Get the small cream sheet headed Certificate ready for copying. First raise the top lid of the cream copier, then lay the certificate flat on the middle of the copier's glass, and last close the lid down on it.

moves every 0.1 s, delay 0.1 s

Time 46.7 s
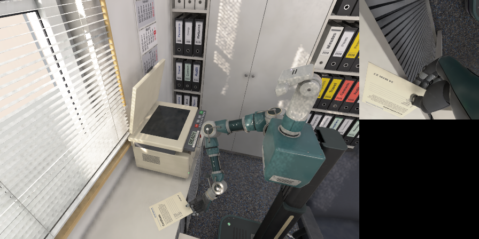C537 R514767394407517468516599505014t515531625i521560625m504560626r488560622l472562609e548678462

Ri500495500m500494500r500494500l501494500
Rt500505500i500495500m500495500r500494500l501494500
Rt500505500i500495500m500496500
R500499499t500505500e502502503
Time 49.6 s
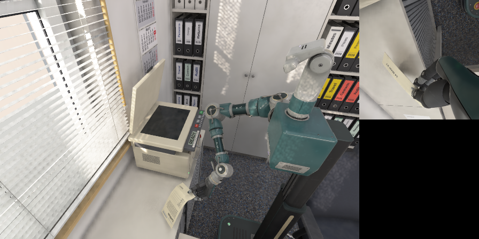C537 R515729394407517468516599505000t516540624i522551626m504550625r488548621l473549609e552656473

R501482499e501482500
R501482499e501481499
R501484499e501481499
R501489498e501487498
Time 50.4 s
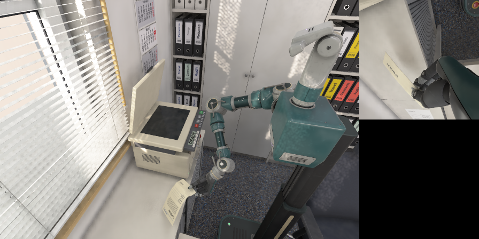C537 R515720393407517468517599505000t516540624i521551626m504550625r487548621l473549609e553645472

hold
R500495499
R497483498500501500500t500517494
R493469498500503500500
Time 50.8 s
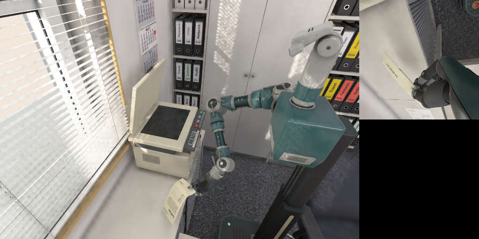C537 R515718394407517468516599505000t515540624i521551626m504550625r487548621l473549609e553645473

R489455496500504500500
R487445495501504500500
R486440495501504500500
R487439496500504500500
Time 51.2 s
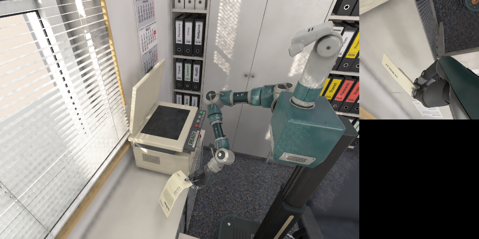C537 R510699393405518473517598505000t515540624i521551626m504550625r487549621l473549609e548635474

R488438496500504501500
R489439499500505501500
R488441505500507500500
R486445514500508500500
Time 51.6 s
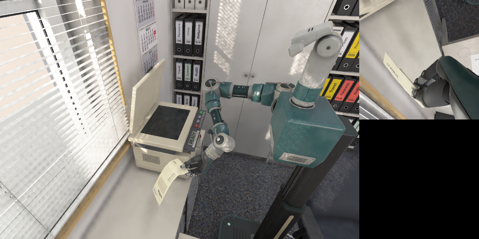C537 R505673393404518479517598503000t515540624i521551626m504550625r487549621l473549609e544619474

R485450526500510501500
R486457536500512501500
R487466545500513500500e520474527
R489475551500513500500
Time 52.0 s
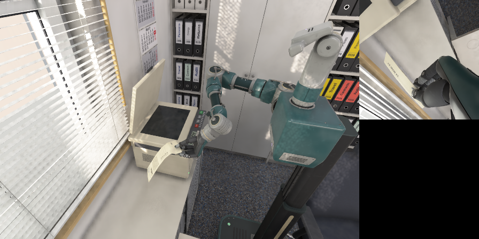C537 R499654406402518494518598500000t515540624i521551626m504550625r487549621l473549609e547605481

R490481554500513501500
R491485555500513501500
R491489556501512500500
R492493557501511500500
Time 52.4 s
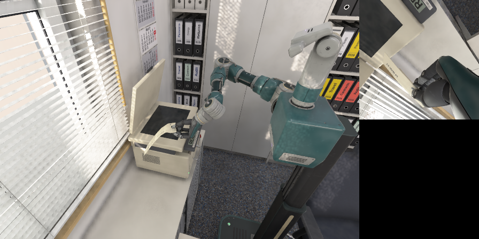C537 R494646430402517512517598497000t515540624i521551626m504550625r487549621l473549609e559599494

R494498558500511500500
R496502557500510500500
R496504555501509500500e532502521
R495505555501509500500
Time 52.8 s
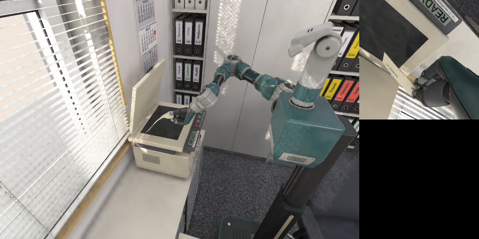C537 R492646456405518526517598495000t515540624i521551626m504550625r487549621l473549609e573599506

R496506556500509500500
R498508556500509500500
R498507553500508501500t500517493i498487494m501498500r500499500
R499512542500507501500
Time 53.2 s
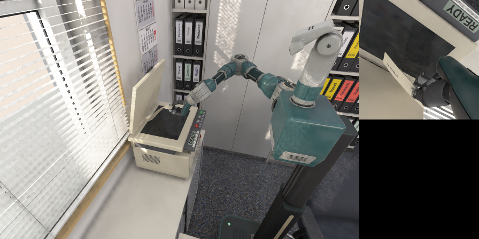C537 R490649480409518538516598493000t515540624i521551626m504550625r487549621l473549609e585601512

R501522524501504500500
R504530508500502499500
R507533499499501497500
R511533497499500495500e499507500
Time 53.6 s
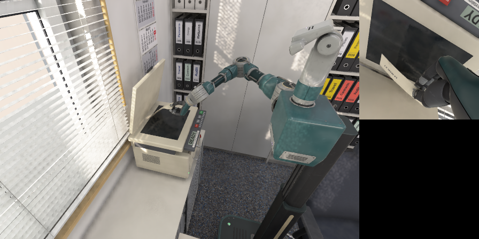C537 R490659490412518543516598491000t514541624i518551625m505551626r487549622l473549609e590605514

R514531495499500494500
R515528495498500492500
R514527495497500491500
R511525495497500491500
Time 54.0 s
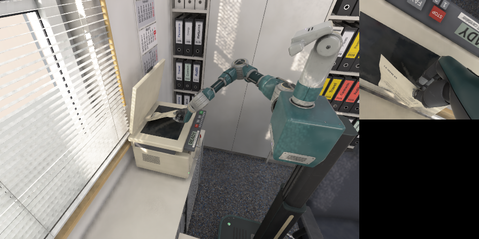C537 R496672489414528543526596489000t514541624i518551625m505551626r487549622l473549609e589608514

R509521495497500491500
R507517495497500491500
R507516496498500491500
R506513496498500492500
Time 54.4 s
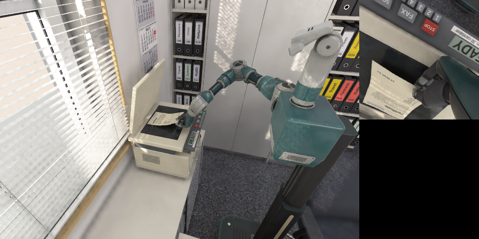C537 R499682487419541541538591485000t514541624i518551625m505551626r487549622l473549609e587610513

R504507497499500495500
hold
hold
hold
hold
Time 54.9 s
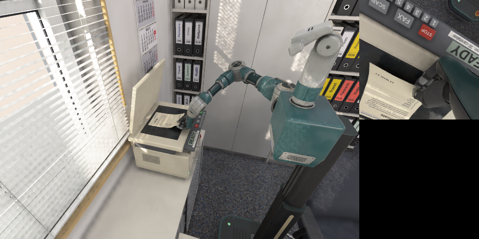C537 R500685487421546541544588484000t514541624i518551625m505551626r487549622l473549609e585611512

hold
R500499498
hold
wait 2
Rt501510497i501492497m500498499
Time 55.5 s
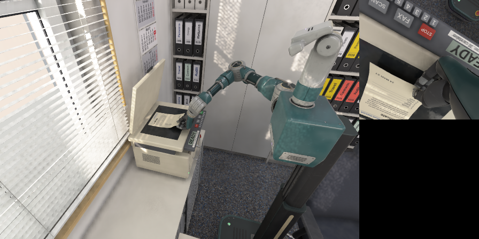C537 R500685487421546541544588484000t514541624i518551625m505551626r487549622l473549609e585610512

Rt500502500i500499500m500499500r500499500
Rt500499500i500501500m500501500r500501500l500501500
Rt500499500i499501500m500502500r500502500l500502500
Rt500498499i499502499m500503499r500503500l500503500
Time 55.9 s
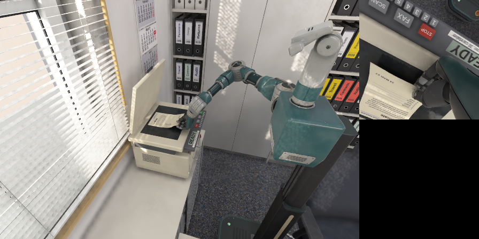C537 R500685487421546541544588484000t514539625i518553626m505552626r487550622l473549609e585610512

Rm500503500r500503500l500503500
Rt501493500i500510501m500508500r500511500l500511501
Rt501490500i500512501m500511500r500515501l499512500
Rt501493500i502509500m500508500r500511500l500512500
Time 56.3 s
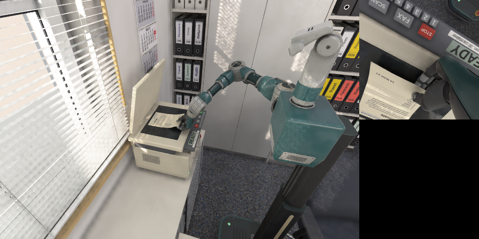C537 R500685487421546541544588484010t514534624i517559626m504558626r487558622l473557610e585611512

Ri502503499l500507499
Ri503501500m500503500
Ri502500500m499503500l500502500
R504499497m499504500
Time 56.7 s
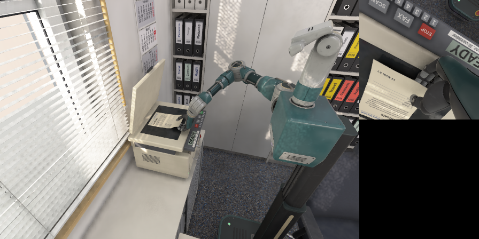C537 R500684487421546541544589484019t515529624i520565626m504562625r487566622l472567609e585610512

R511498493
R518497490m500504501
R521495488m500504501
R520489488m500501500
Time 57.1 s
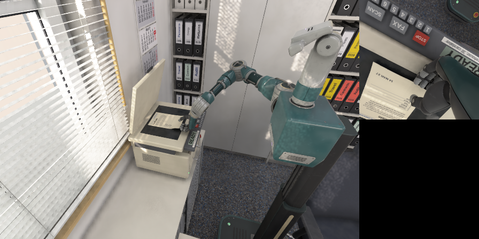C537 R505684484421546541544588484021t515529624i521565625m504566625r487566622l472568609e587610513

R516477490m500499500
R513466492m500498500e511485505
R511460493
R510461494500500500500
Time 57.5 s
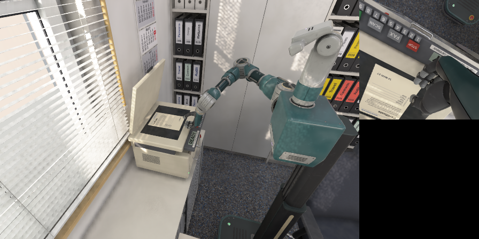C537 R512673481421546541544589484021t515529624i521565625m504566625r487566622l472568609e592607515

R508469495
R506479497
R503490497
hold
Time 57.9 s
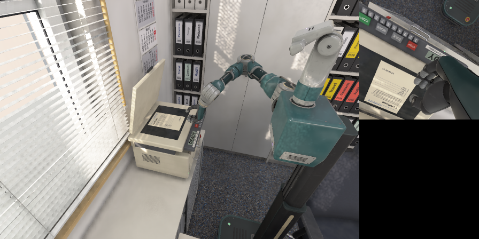C537 R515662479421546540544588484021t515529624i521565625m504565625r487566622l472568609e595602516

hold
R501500499
R499496500t500495500i500505500m500505500r501504500l500505500
R493485503499500499500t500489500i500511500m500510500r501510500l500510500
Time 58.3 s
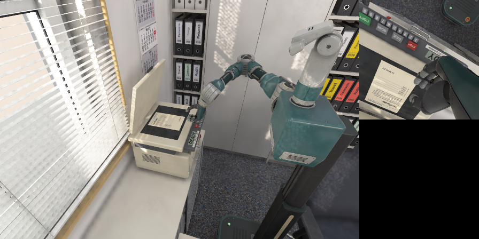C537 R515662479421546540544588484021t515529624i521565625m504565625r487566622l472568609e595602516

R485472507498501498500t500485500i500515500m500515500r501511500l500515500
R478459512497502497500t500483500i500517500m500516500r500512500l500516500
R474451514497502497500t500484500i500515500m500515500r500514500l501512499e491479495
R472445515497502497500i500510500m500510500r500513499
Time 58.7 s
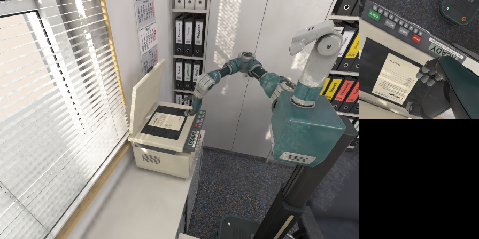C537 R507649484423550540546586480058t515511624i521584626m504583626r488580622l472587610e594598515

R472443515497503496500l500504499
R471443516497503496500
R470443516497502497500
R471445518497502497500e477477483
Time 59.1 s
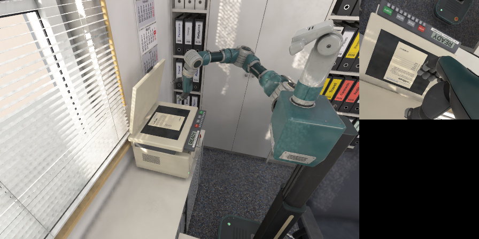C537 R495626491428557540551582474072t515503624i521591626m504591626r488591621l472592608e587589511

R471451517497502497500
R470463516498502498500
R469477514499502499500
R468489512
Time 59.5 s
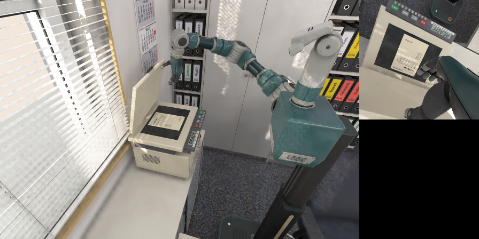C537 R482608498432562539554579469073t515503624i521591626m504591626r488591621l472593608e576580503

R467496511
R468499510
R471502509
R476508506
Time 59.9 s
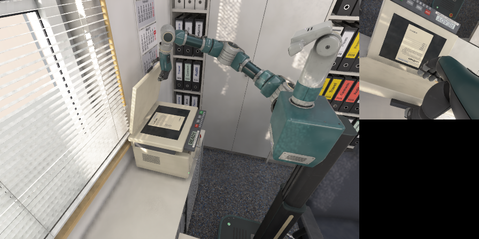C537 R468606504432562539554578468073t515503624i521591626m504591626r488591621l472593608e564579493

R484514503
R493516501500500500500e492506493
R503515498499500499500
R516509494499500498500
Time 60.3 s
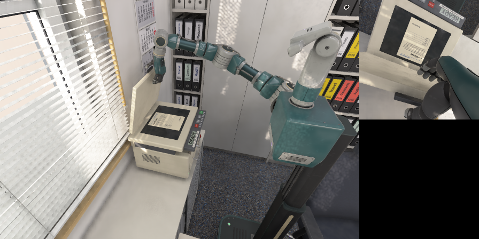C537 R462612505432563539554578468073t515503624i521591626m504591626r488591621l472593608e557581488

R528507489498500496500
R541510486497500494500
R549515484496500493500t501503501
R553520482495500492500t501504501e532508527
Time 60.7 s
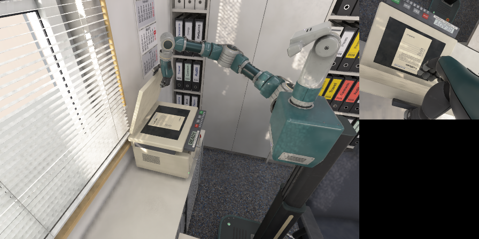C537 R475617501436568537559573466075t515500624i521591626m504591626r488591621l472593608e565583496

R553524482494500491500t501505501
R552528481494500490500
R550533482494500490500
R546536483494500490500t500504500e524515515
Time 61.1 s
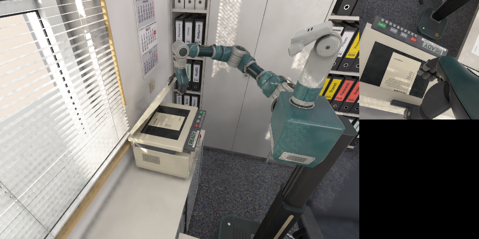C537 R497628494446578531567563461073t515502625i521591626m504591626r488591621l472593608e578587506

R542540485494500490500
R539543486494500490500
R536548488494500490500
R532552490494500490500e512519507
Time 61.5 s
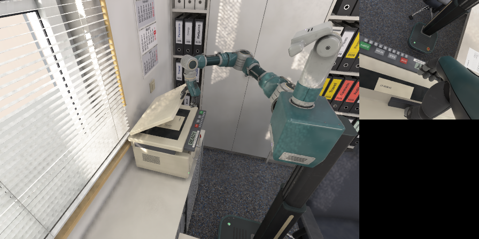C537 R515646488457587524575549456071t515504625i521591626m504591626r488591621l472593608e588594512

R527553492494500490500
R521551494495500491500t500501500
R515547496495500492500
R509540497496500493500t500499500
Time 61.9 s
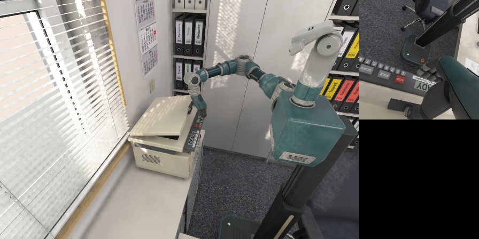C537 R525668486469594518581535453071t515505625i521591626m504591626r488591621l472593608e591602514

R506532498497500494500e493510498
R504524499498500496500t500498500
R502518499498500497500
R502516498498500498500
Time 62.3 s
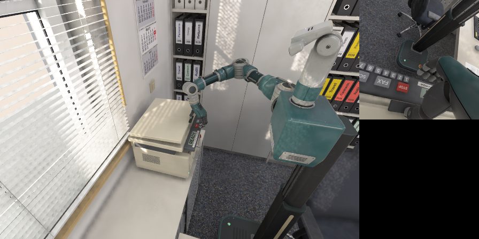C537 R527681485477596513583527451072t515504625i521591626m504591626r488591621l472593608e589607514

R501512498499500498500
R501506498
R501496498
R502484499
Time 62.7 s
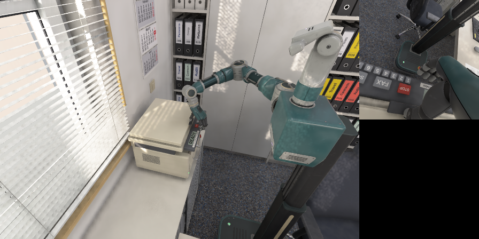C537 R528685485479597512584524451074t515502624i521591626m504591626r488591621l472593608e587610513

R505471498
R514461495
R523457492e521483506
R528456492
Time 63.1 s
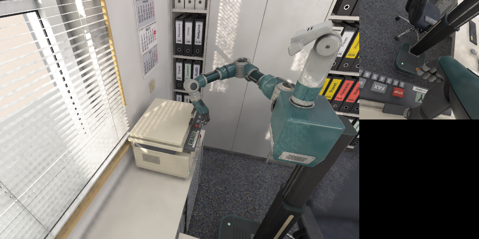C537 R531672484479597512584524451073t515503625i521591626m504591626r488591621l472593608e591606514

R527459492
R522467493
R515478495
R507489497
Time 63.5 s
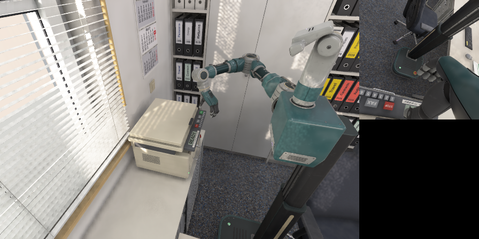C537 R542657482478597512584525451073t515503625i521591626m504591626r488591621l472593608e601601517

hold
hold
hold
hold
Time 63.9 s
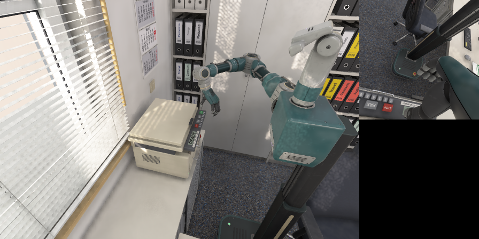C537 R542656482479597512584524451073t515503625i521591626m504591626r488591621l472593608e602601517

hold
hold
hold
hold
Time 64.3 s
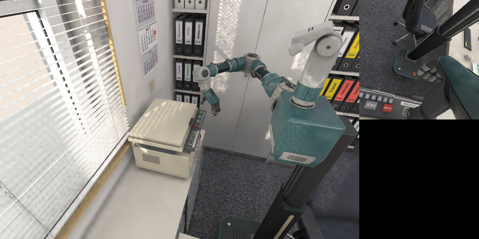C537 R543656482479597512584524451073t515503625i521591626m504591626r488591621l472593608e602601517

hold
hold
hold
hold
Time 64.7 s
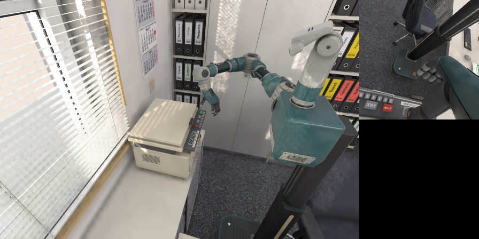C537 R543656482479597512584524451073t515503625i521591626m504591626r488591621l472593608e602601517

done
